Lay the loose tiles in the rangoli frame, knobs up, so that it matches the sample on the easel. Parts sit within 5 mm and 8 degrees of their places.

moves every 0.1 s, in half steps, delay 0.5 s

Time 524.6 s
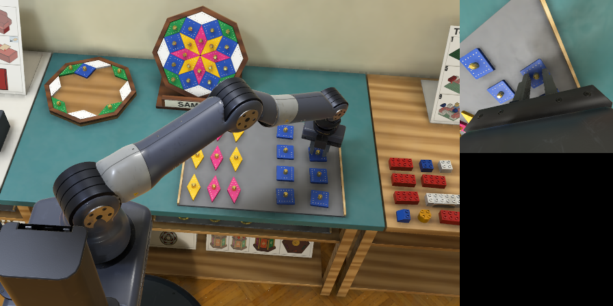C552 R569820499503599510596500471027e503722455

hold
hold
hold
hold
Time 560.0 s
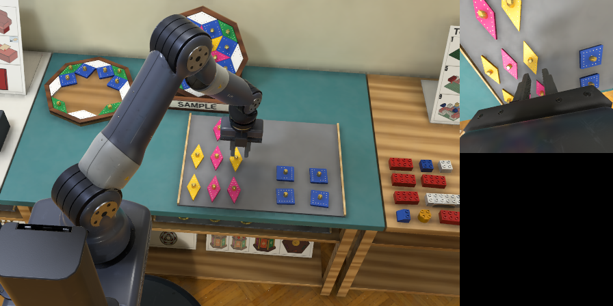C552 R511809488500600500600500494027e476681454

R595500450499492499500
R592502450500494500500
R588510454500494500500
R573518462499494499500
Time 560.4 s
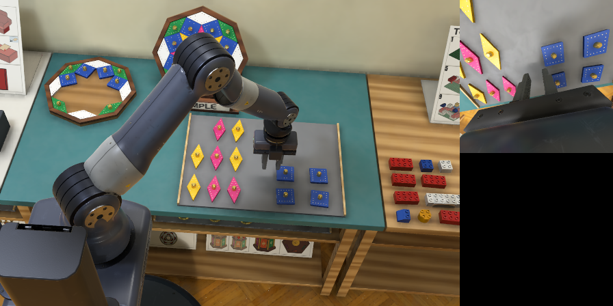C552 R532809478499600500600501498027e487686447

R553522472500494497500
R534522481
R515514490
hold
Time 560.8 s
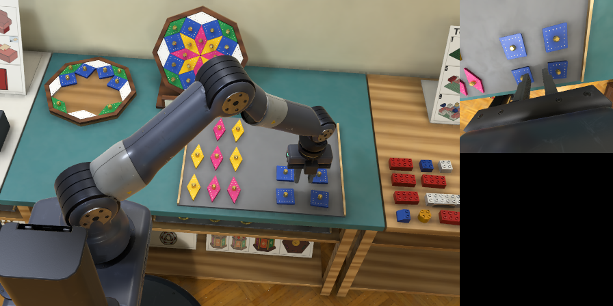C552 R554809467499600500600501504027e497694441

hold
hold
hold
hold
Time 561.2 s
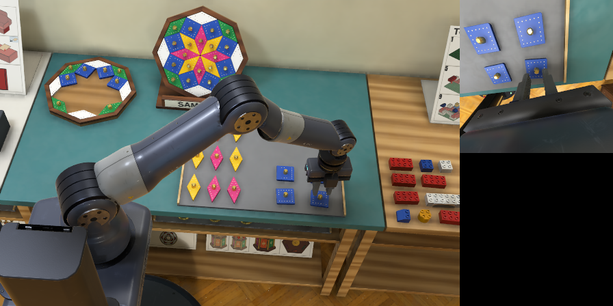C552 R567814460500600500600500508027e504703437

R499498501
R497498503
hold
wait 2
R497510500
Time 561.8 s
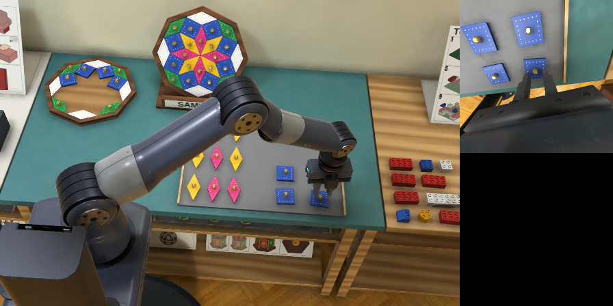C552 R567815460500600500600500508027e505703437

R496522501
R497524500
R496518498
R497510497
